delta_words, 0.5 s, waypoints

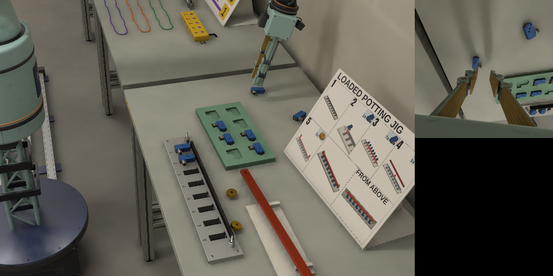R 195 1022 1706, -25 96 -8, 2 -8 -100, 38. Base. Camera 1957, 1 60 80, 100 -2 0

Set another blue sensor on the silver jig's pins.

R right 18 down 22 away 29 cw 1 tipright 1 B500500500
